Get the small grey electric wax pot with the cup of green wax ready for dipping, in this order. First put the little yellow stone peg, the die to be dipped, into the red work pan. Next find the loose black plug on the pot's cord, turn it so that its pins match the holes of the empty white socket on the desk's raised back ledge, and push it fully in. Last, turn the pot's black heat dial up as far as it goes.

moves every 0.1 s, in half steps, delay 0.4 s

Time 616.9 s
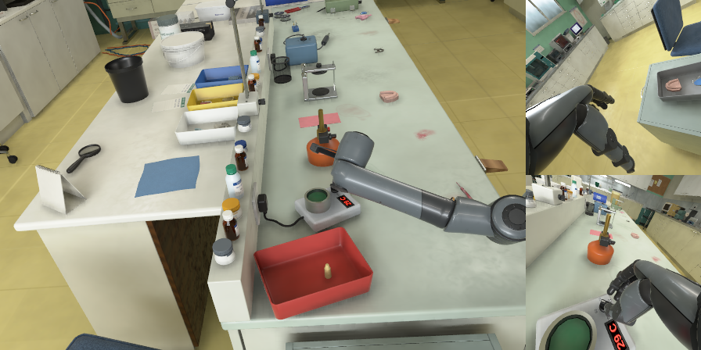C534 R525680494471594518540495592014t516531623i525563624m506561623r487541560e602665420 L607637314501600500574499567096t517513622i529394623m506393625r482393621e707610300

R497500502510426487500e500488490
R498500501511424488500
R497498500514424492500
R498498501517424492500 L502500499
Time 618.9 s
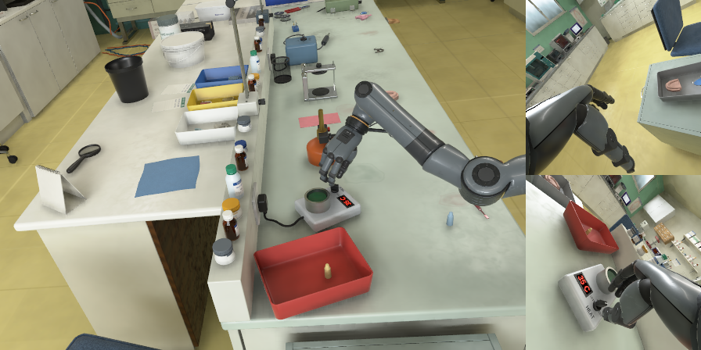C534 R524679496469595505435482426029t516524623i526570624m506570624r487540566e598657443 L607637313501600500575499567096t517513622i529394623m506393625r482393621e707610300

hold
hold
R503512500t500501500i500499500m500499500
R504526499t501504500
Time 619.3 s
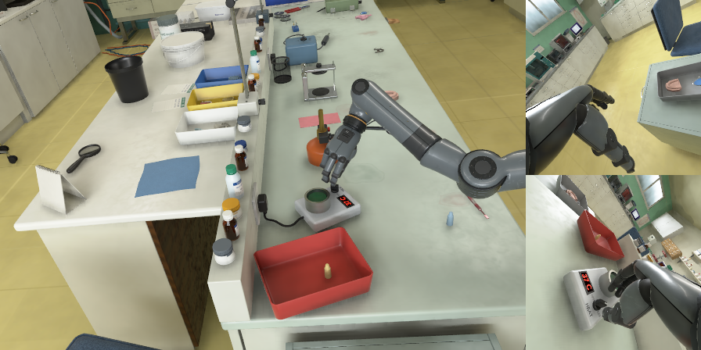C534 R524679496467594503445483418029t516524623i526570624m506570624r487540566e598655448 L607637313501600500575499567096t517513622i529394623m506393625r482393621e707610300

R503532498t500502500m500498500
R503528498t500504500i500496500m500495500
R502516499t500504500
Ri500496500m500495500
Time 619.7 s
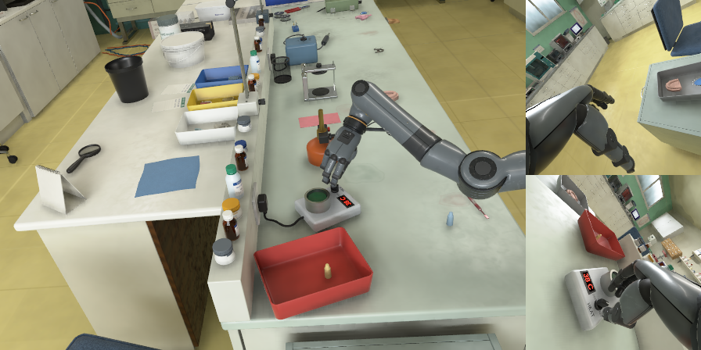C534 R524681496467594502445483419029t516524623i526569624m506569624r487540566e598656448 L607637313501600500574499567096t517513622i529394623m506393625r482393621e707610300

Rt500503500i500496500m500495500
Rt500503500i500496500m500495500
Rt500503500i500496500m500501500
Rt500504500i500496500m500501500
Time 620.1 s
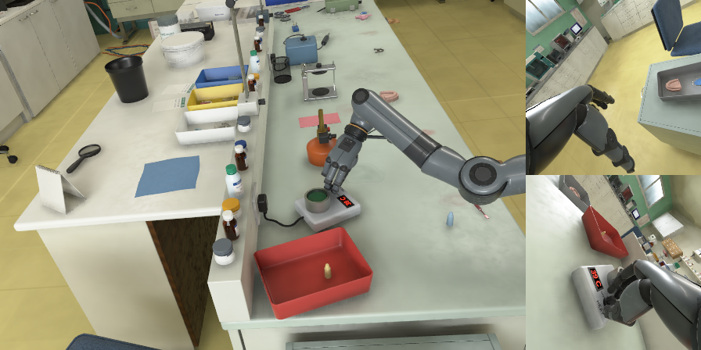C534 R524686496467594502445482419020t517529623i525566624m506565624r487540566e599659447 L607637313501600500574499567096t517513622i529394623m506393625r482393621e707610300

Rt500499500i500496500
Rt500498500i500496500
Ri500496500
Ri500496500
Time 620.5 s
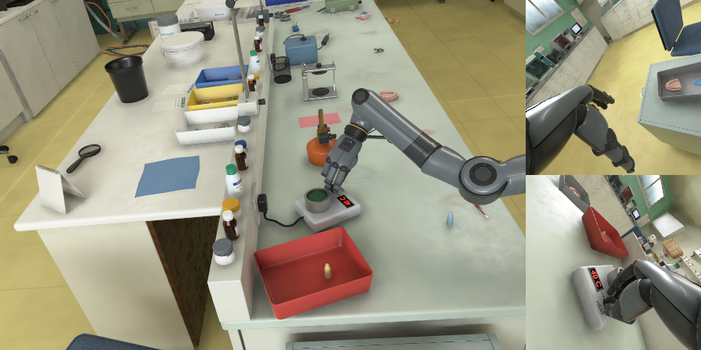C534 R525686496467594502445483419014t517531623i525561624m506563625r487540566e599659447 L607637313501600500574499567096t517513622i529394623m506393625r482393621e707610300

Ri500495500
Rt501507499i500498499m500496499
Rt501514496i500494497m500493497r500500497
Rt502521493i499491496m500490496
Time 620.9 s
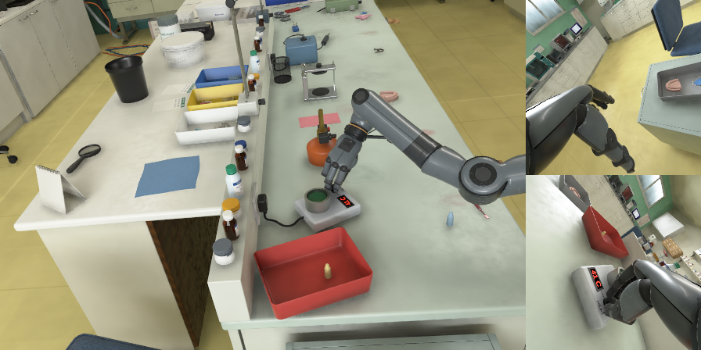C534 R525686496467594502445483419014t517530624i524557625m506563625r487540566e599659447 L607637313501600500575499567096t517513622i529394623m506393625r482393621e707610300

R500500500503500498500m500491496r500500497
R499500498505500496500t502513496m500492497r500500497
R499500498505504496500t502509497i499493497m500494497r500500497
R499500498503508495500
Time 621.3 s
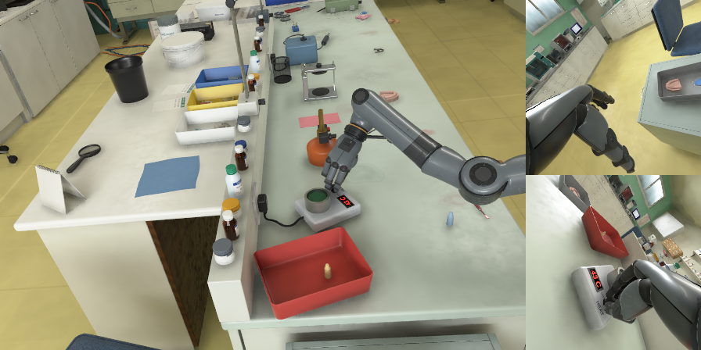C534 R524686495467594502445483419007t517535622i524556624m506561624r487540565e599659447 L607637313501600500574499567096t517513622i529394623m506393625r482393621e707610300

R499500498502510496500m500495498r500500497
R500500500500512497500
R502500499498516497500
R500500497495520497500r500501498
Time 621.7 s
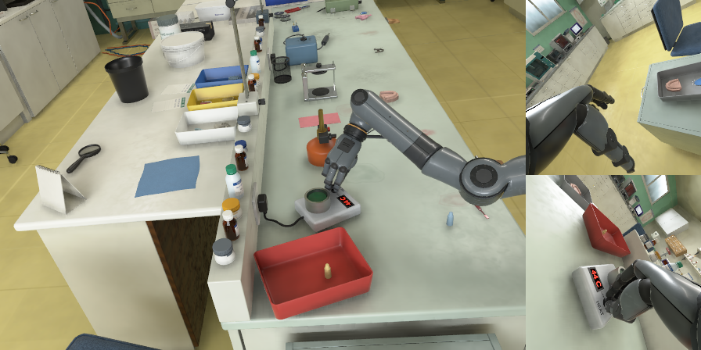C534 R524686495469595506443487419005t517536622i524556624m506560624r487541561e599660446 L607637313501600500574499567096t517513622i529394623m506393625r482393621e707610300

R500500497495526497500t502510497i499492497m500494498
R502502496495530497500t502513496i499491497e498500466
R503502495493534495500t502510497i499492497r500501499
R502502493493536495500t502512496i499491496m500494497
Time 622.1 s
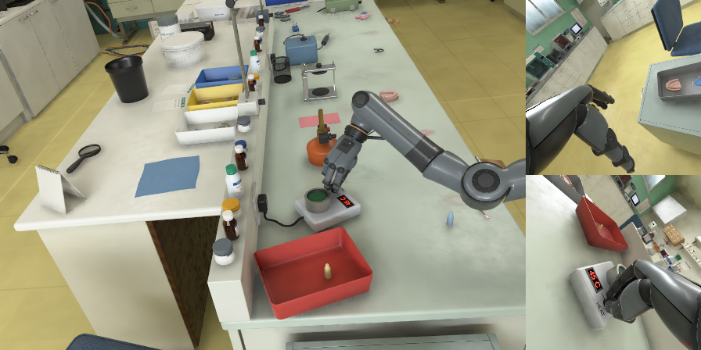C534 R524686495472596508436488425005t517536622i524556624m506560624r487541559e599660443 L607637313501600500574499567096t517513622i529394623m506393625r482393621e707610300

R501502494493536495500t503514495i499490496m500493497r500501499
R501502494492534496500t503515495m500492497
R501504494492534496500t503516494i499489496
R501504494492534496500
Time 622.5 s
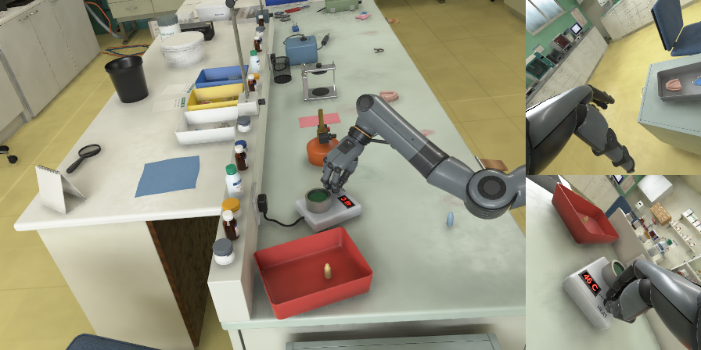C534 R525686495477597510418487444005t516536622i524556624m506560624r487542557e599661437 L607637313501600500574499567096t517513622i529394623m506393625r482393621e707610300

R502504496493534498500
R502504496493532498500
R501504494493526498500
R500504497494518499500
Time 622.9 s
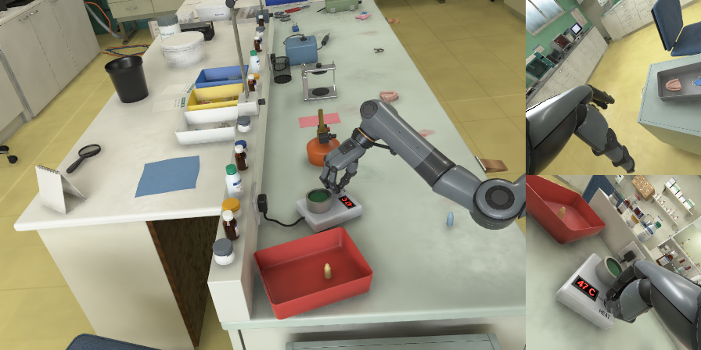C534 R525685494482598510406486469004t516537622i524556624m506559624r486543556e600662430 L607637313501600500574499567096t517513622i529394623m506393625r482393621e707610300

R500504497497510500500
Rt506516495
hold
hold
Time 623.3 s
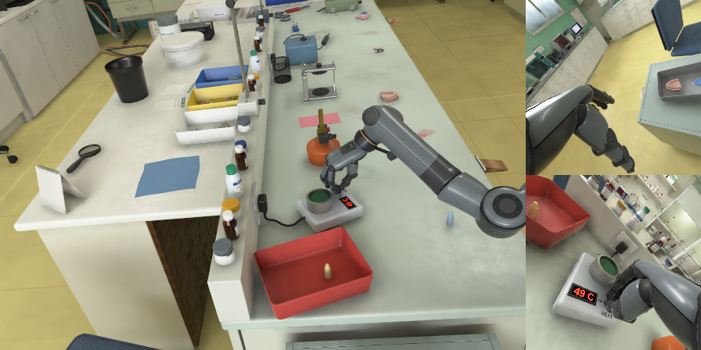C534 R525685493485598509402486490004t515537622i524555624m506560624r486543556e601664424 L607637313501600500574499567096t517513622i529394623m506393625r482393621e707610300

R500504500497506500500
R500504500497512500500
R500504500497514500500
R500504500496516498500
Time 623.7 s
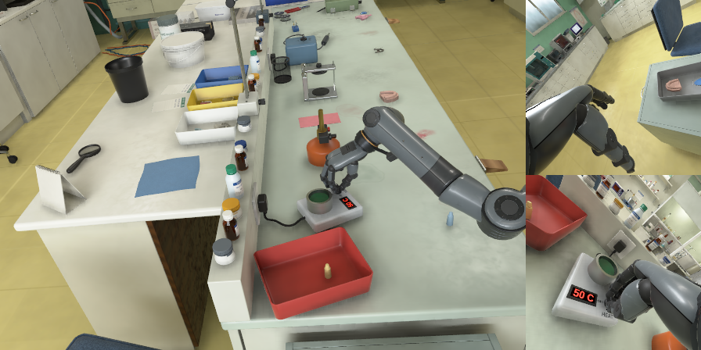C534 R525685493485598509401485493004t515536622i524555624m506560624r486543556e601664423 L607637313501600500574499567096t517513622i529394623m506393625r482393621e707610300

R500504500496514498500t507517494m500490496
R500504500497512500500
hold
hold
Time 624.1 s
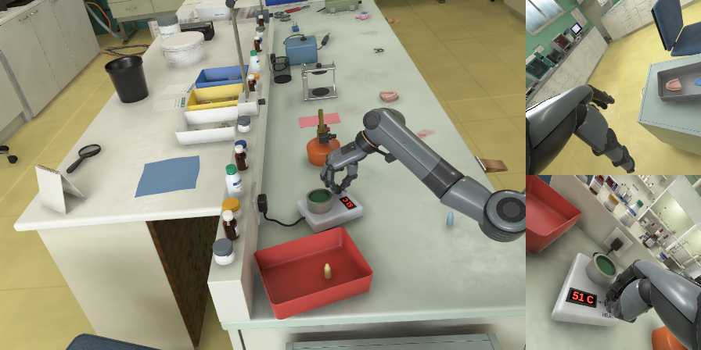C534 R525685493485599508401485502005t515536623i524554624m506561624r486543556e602664422 L607637313501600500574499567096t517513622i529394623m506393625r482393621e707610300

Rt509517494i499492497
Rt507513496i499494498m500491497
R500504500t502505499i500498499m500497499
R500502500t500499500i500501500m500501500
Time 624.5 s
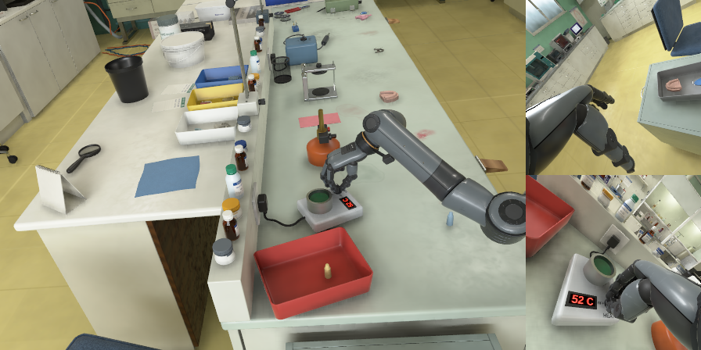C534 R525685493486599508401485508005t514536623i524553624m506562624r486543556e602665421 L607637313501600500574499567096t517513622i529394623m506393625r482393621e707610300

Rt500499500i500501500m500501500
Rt500498500i500502500m500501500
Rt500498500i500502500m500502500
R500498500
R500482500t502491500i501511500m500507499r500499503
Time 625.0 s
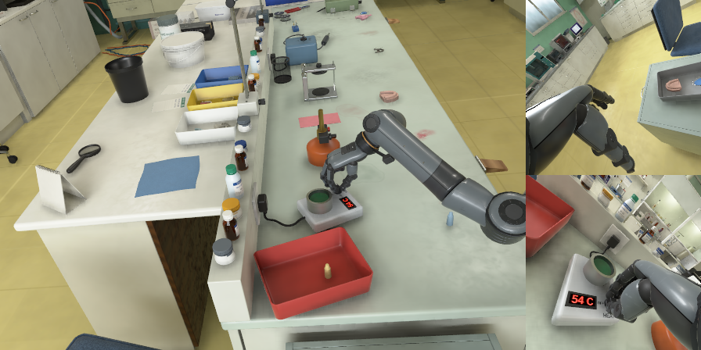C534 R525685493486599508401485508007t514535623i524554624m506563625r486543556e602664421 L607637313501600500575499567096t517513622i529394623m506393625r482393621e707610300

R501460502t502495500i501506500m500502499r500499505e493476501
R509448505t502492501i501511501m500506500r500498506
R520444512t501497500i500505500m500502500r500499506
R537444521t501492500i501509500m500508500r500499505
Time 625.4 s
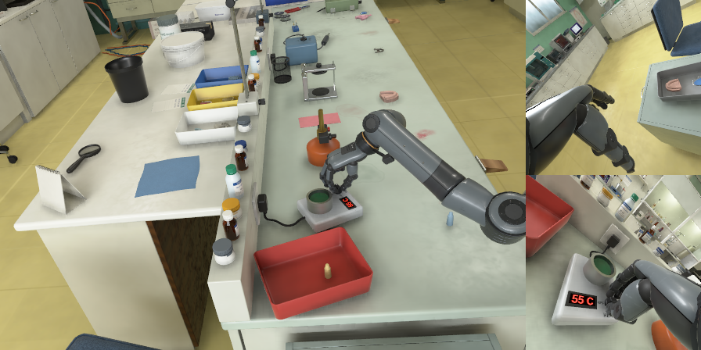C534 R525685493486599508401486509011t514533623i524557624m506565625r486543556e602664421 L607637313501600500575499567096t517513622i529394623m506393625r482393621e707610300

R549450530t501498500i500503500m500502500
R544460526t501493500i501507500m500507500r500500502
R531472519t500490500i501510500m500510500
R516486510t500485500i501515500m500515500r500500501
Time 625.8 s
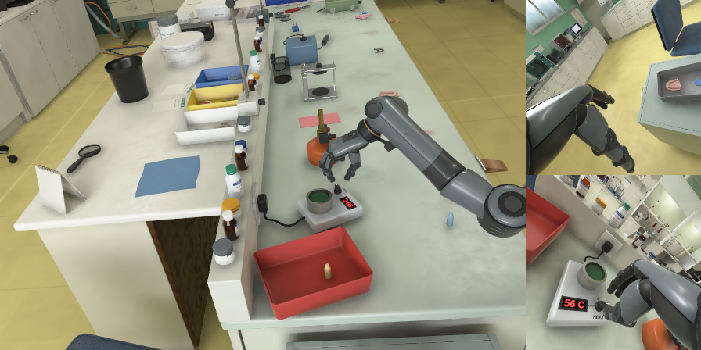C534 R527675494486599508401486509027t516525623i525567625m506571624r487541563e600659422 L607637313501600500574499567096t517513622i529394623m506393625r482393621e707610300

Rt500482500i502517500m500517500
Rt500481500i502516500m500518500
Rt501485500i501515500m500518500
Rt500485499i501512500m500513500
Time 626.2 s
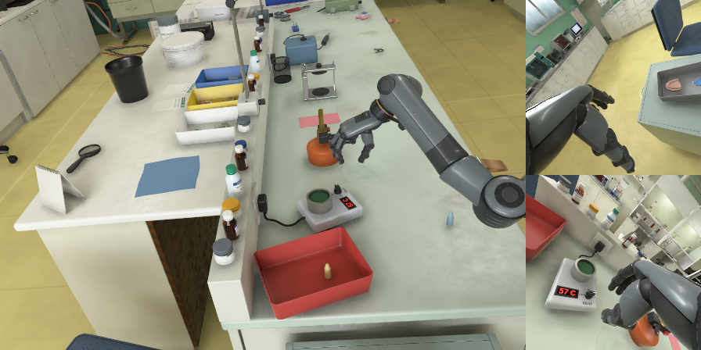C534 R536666499486599508401485509042t517518623i526575625m506578624r487540566e599656424 L607637313501600500574499567096t517513622i529394623m506393625r482393621e707610300

hold
Ri501506499
hold
hold
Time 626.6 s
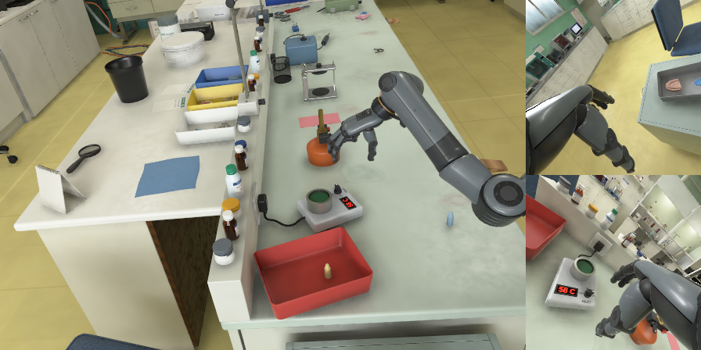C534 R537666500486599508401486509080t517499623i528593625m506597625r487540567e599656425 L607637313501600500574499567096t517513622i529394623m506393625r482393621e707610300

hold
hold
hold
hold
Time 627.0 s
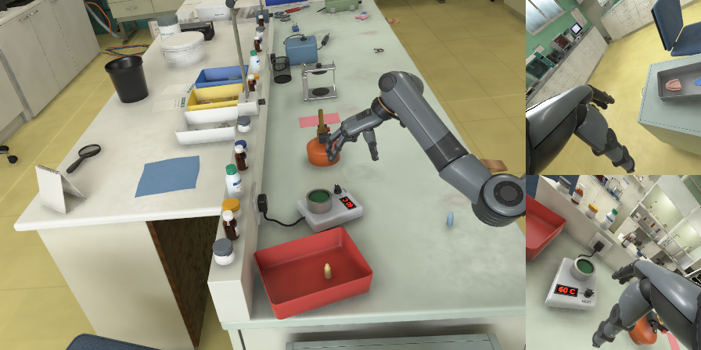C534 R537666500486599508401486509096t517488622i529604624m506607625r487540567e599656425 L607637313501600500574499567096t517513622i529394623m506393625r482393621e707610300

hold
hold
hold
hold
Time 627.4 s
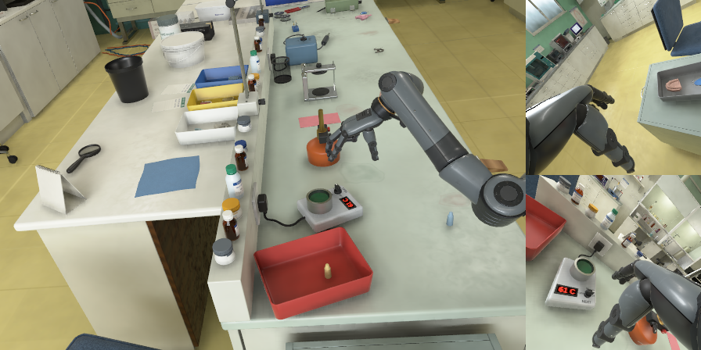C534 R537666500486599508401486509096t516488622i529604624m506607625r487540567e599656425 L607637313501600500574499567096t517513622i529394623m506393625r482393621e707610300

hold
hold
hold
hold
hold
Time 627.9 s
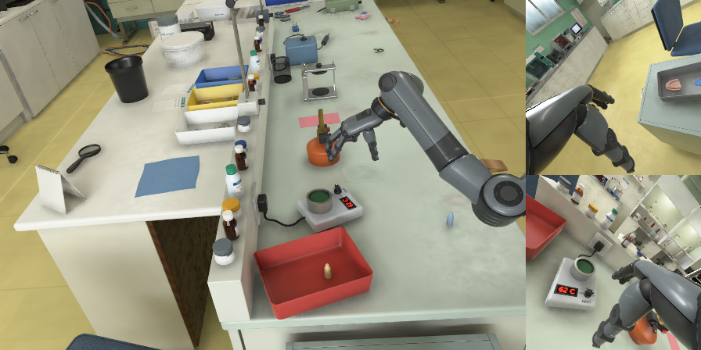C534 R537666500486599508401486509096t516488622i529604624m506607625r487540567e599656425 L607637313501600500574499567096t517513622i529394623m506393625r482393621e707610300

hold
hold
